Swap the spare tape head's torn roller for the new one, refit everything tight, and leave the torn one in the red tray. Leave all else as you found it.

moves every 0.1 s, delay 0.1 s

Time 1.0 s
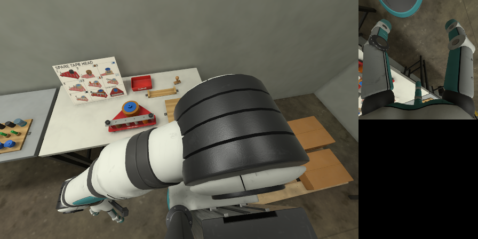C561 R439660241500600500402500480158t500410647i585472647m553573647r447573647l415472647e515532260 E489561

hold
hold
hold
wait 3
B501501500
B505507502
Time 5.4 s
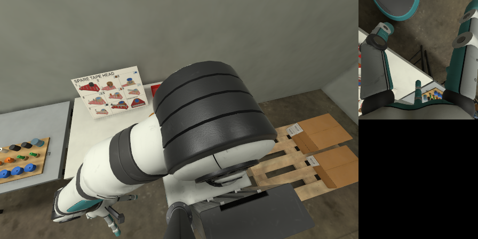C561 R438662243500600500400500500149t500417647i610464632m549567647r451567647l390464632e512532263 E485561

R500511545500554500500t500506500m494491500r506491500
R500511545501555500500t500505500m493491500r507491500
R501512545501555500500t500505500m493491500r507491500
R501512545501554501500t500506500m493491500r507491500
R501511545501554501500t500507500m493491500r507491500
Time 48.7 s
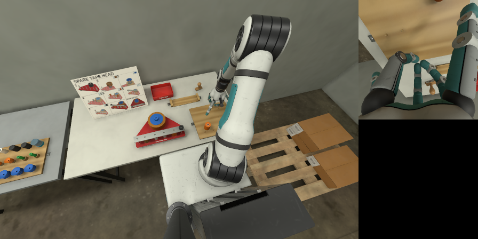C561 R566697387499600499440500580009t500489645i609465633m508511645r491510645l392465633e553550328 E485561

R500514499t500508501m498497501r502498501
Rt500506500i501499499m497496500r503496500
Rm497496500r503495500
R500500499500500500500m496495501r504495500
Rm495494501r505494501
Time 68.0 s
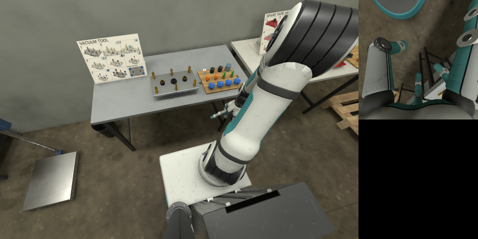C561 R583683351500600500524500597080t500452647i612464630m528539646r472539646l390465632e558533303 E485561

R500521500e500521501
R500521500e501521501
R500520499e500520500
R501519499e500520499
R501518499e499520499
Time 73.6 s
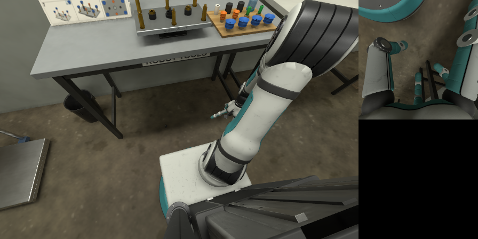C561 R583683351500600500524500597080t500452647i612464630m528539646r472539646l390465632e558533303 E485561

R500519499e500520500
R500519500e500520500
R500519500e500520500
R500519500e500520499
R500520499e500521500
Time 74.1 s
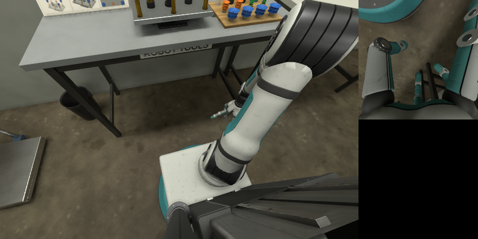C561 R583683351500600500524500597080t500452647i612464630m528539646r472539646l390465632e558534303 E485561

R500521499e500521500
R500521500e500521501
R500520500e500521500
R500519500e500520499
R500520500e500521500
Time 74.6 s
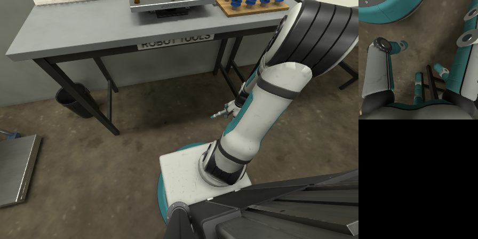C561 R583683351500600500524500597080t500452647i612464630m528539646r472539646l390465632e558533303 E485561

R500520500e500521500
R500520500e500521500
R500520499e500521500
R500521499e500521500
R500520500e500521500
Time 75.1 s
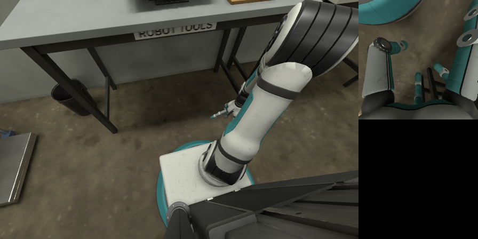C561 R583683351500600500524500597080t500452647i612464630m528539646r472539646l390465632e558533303 E485561

R500520500e500521500
R500521500e500521500
R500521500e500521500
R500520500e500521500
R500519500e500520499
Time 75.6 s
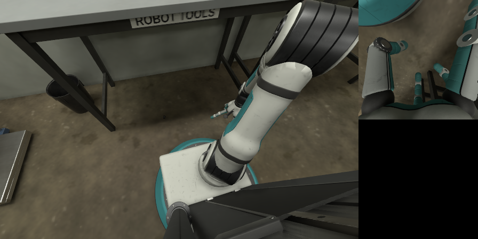C561 R583683352500600500524500597080t500452647i612464630m528539646r472539646l390465632e558534303 E485561

R500519499e500520499
R500519499e500520499
R500518500e499519498
R500514500e498518496
R500510500e498514496
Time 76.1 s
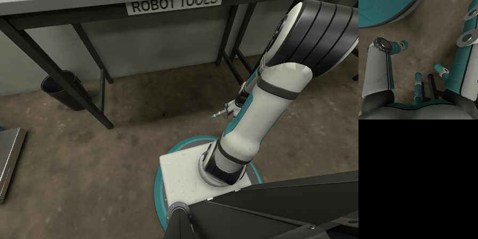C561 R583682351500600500524500597080t500452647i612464630m528539646r472539646l390465632e558534302 E485561

R500507500e499509499
R500504500e500504501
hold
hold
R488505505500504500500
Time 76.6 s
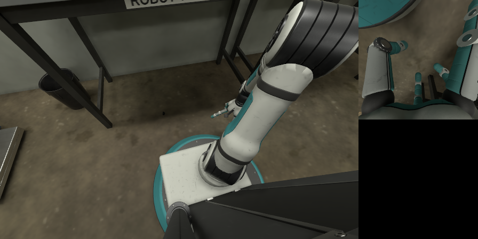C561 R583681352500600500524500597080t500452647i612464630m528539646r472539646l390465632e557534302 E485561

R475509511500508500500
R464513517500512500500
R456515520500515500500
R452516522500516500500
R451516522501516501500
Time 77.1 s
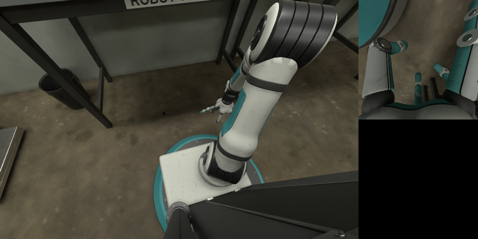C561 R566688359500600499543501590080t500452647i612464630m528539646r472539646l390465632e553536309 E485561

R451517522501516501500
R452517523501516501500
R451516522501516501500
R451516522501517501500
R451516523500517501500
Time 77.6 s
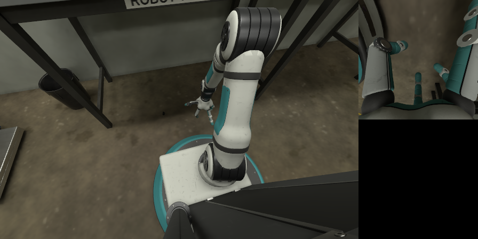C561 R539697371500600500569500573080t500452647i612464630m528539646r472539646l390465632e542543322 E485561

R452516523500516501500
R452516522501516501500
R451516522501516501500
R451516523501516501500
R452516523501516501500
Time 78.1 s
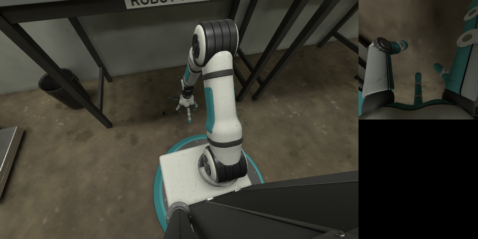C561 R513706383500600500587500548080t500452647i612464630m528539646r472539646l390465632e527554333 E485561

R452516523500516501500
R451516523500516501500
R451516522501516501500
R452516522501516500500
R455517521501515500500
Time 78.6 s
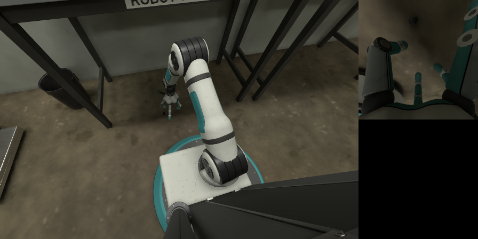C561 R486715395500600500598500520080t500452647i612464630m528539646r472539646l390465632e512569340 E485561

R460520519501514501500
R473525513501509501500
R486529506500505501500
R495529502
R499525501
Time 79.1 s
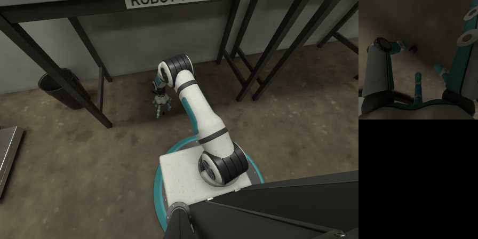C561 R471729402501600499600499501080t500452647i612464630m528539646r472539646l390465632e502587344 E485561

R500514500
hold
R501499500
hold
hold
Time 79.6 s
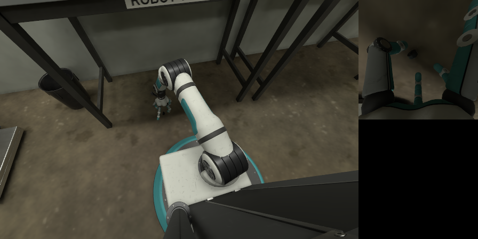C561 R471734402500600500600500501080t500452647i612464630m528539646r472539646l390465632e501592346 E485561

hold
R512501489500505500500
R522505481500509500500
R515508486501507500500
R504511495
R500512499
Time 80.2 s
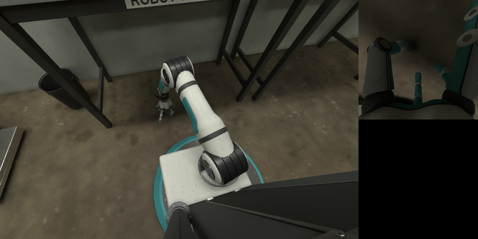C561 R476737397500600501600500492080t500452647i612464630m528539646r472539646l390465632e503590346 E485561

R501512500
R502509500
R503507500
R504503500
R505500500
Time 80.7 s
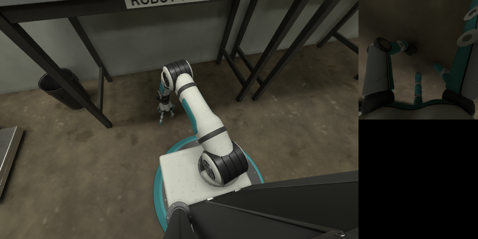C561 R477743397500600501600500492080t500452647i612464630m528539646r472539646l390465632e503595347 E485561

R507499500
R507499499
R507499499
R507499499
R507499499
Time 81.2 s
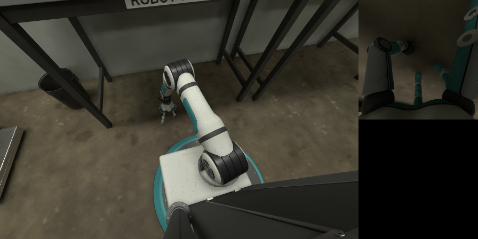C561 R481743396500600501600500492080t500452647i612464630m528539646r472539646l390465632e504594348 E485561

R506499500
R507499500
R506498499
R502493499
R496489500
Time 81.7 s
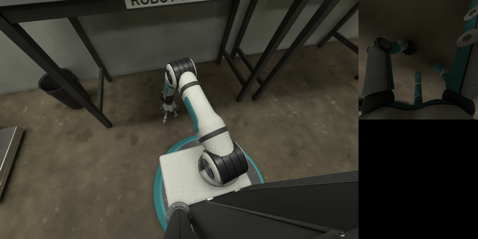C561 R484743396500600501600500492080t500452647i612464630m528539646r472539646l390465632e506593348 E485561

R488486501
R482487502
R483490502
R486494501
R492496501
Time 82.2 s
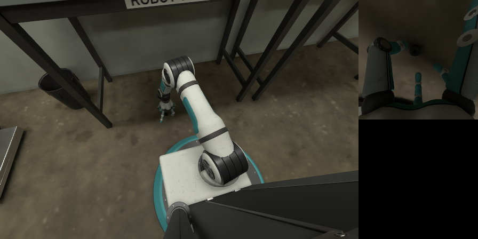C561 R478737397500600501600500492080t500452647i612464630m528539646r472539646l390465632e503590346 E485561

hold
hold
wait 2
R499502500t500503500m498497500r502497500l497499497
R499506500t500505500m497496500r503496500
R499509499t500505500
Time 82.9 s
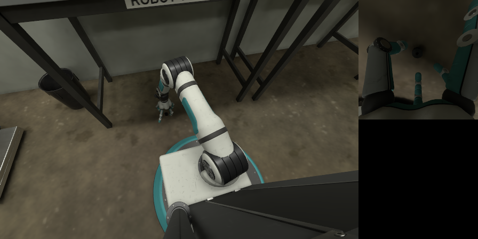C561 R476737397500600501600500492079t500452647i612464630m528539646r472539646l390465632e502590346 E485561

R499511499t500505500m497496500r503496500
R499512500t500505500m497496500r503496500
R499513500t500505500r503496500
R499512499t500505500m497496500r503496500
R500510499t500505500m497496500r503496500
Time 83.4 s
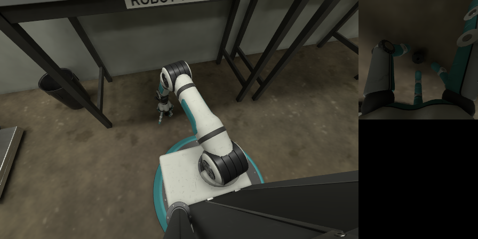C561 R475744397500600500600500492064t500460647i612464630m524533646r476533646l390465632e501596347 E485561

R500507500t500505500r503496500
R500504500t500505500m497496500r503496500
Rt500505500m497496500r503496500
Rt500505500r503496500
Rt500505500m497496500r503496500
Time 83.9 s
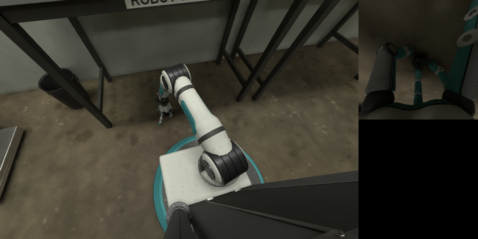C561 R475748397500600501600500492049t500469647i612464630m520527646r481526646l390465632e501599347 E485561

Rt500505500m497496500r503496500
Rt500505500r503496500
Rt500505500m497496500r503496500
Rt500505500m497496500r503496500
Rt500505500m497496500r503496500
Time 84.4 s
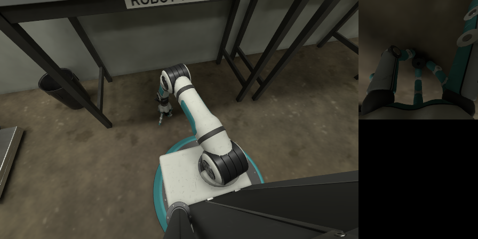C561 R475747397500600501600500492036t500476647i612464630m516523646r485521647l390464632e501599347 E485561

Rt500505500m497496500r503496500
Rt500505500m497496500r503496500
Rt500501499m499499499r501499499
Rt500509495i498500502m496494496r505493495l499499499
R500500500t500516490i494502505m491488492r509487491l501500501
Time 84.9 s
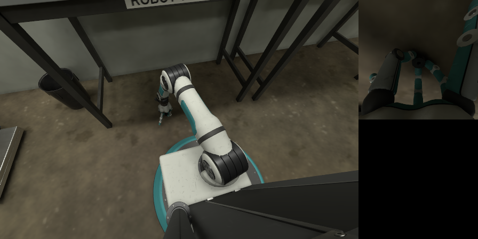C561 R475747397500600501600500492029t500480648i612464630m514519647r487519648l390464632e501599347 E485561

Rt500521487m489485490r512484489l504501504
R500497500i494502505l507502505
R500487500i494502505r511484490l507502506
R500476500i494502505l506502505
R501470500i494502504l506502504
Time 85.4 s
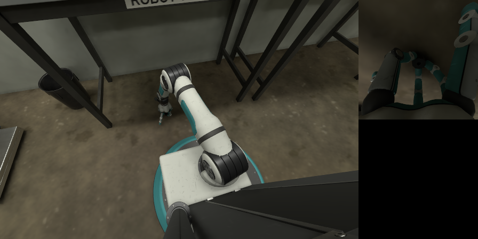C561 R475744397500600501600500492026t500481646i604466636m513518646r488518646l397466637e501595346 E485561

R504468499499499500500i494502504l504502503
R512468495499496500500i495501503l501501501
R521470491500492500500i494502504
R532473487500487500500
R540477483500484500500
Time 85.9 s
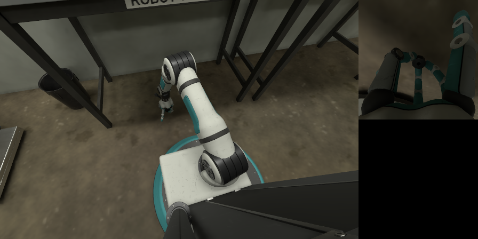C561 R480729395500600501600500499026t500481646i597469642m513518646r488518646l402468641e505582344 E485561

R544479481500483500500
R545479481499483500500
R545479481499482500500
R545479481500482500500
R544479482500483499500
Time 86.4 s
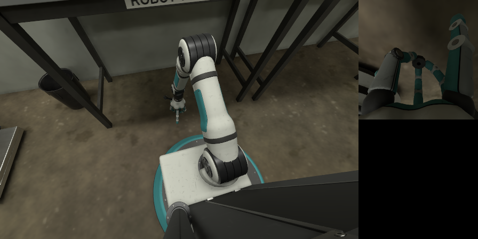C561 R503718385499600500595501530026t500481646i594470644m513518646r488518646l400468640e519565339 E485561

R544479482499483499500
R545479481499482499500
R545479481500482500500
R545480481500482500500
R545480481500483499500
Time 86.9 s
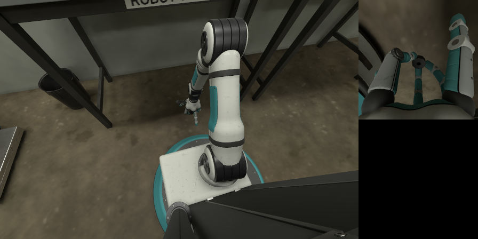C561 R530705374499600501578500563026t500481646i594470644m513518646r488518646l400468640e537549330 E485561

R544479482500483499500i500500499m490485491r509484490
R544479482499482499500
R545479481499482499500
R545479481500483500500i497501501
R545479482500483500500
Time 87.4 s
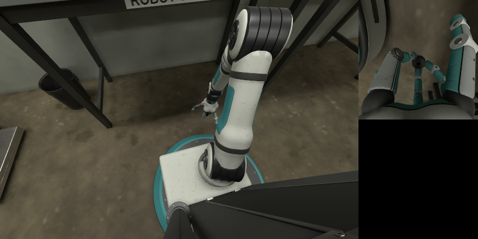C561 R552696365499600500556500583026t500481646i593470643m513518646r487518646l400468640e547542320 E485561

R544480482499482499500
R544480482499482499500
R543480482500483499500
R536483485500486499500
R526488490499490499500
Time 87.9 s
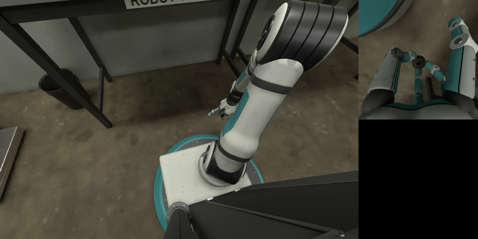C561 R576685355499600501526500597026t500481646i590471644m513518646r487518646l400468640e556535306 E485561

R514493495499495499500
R505497499
hold
hold
hold
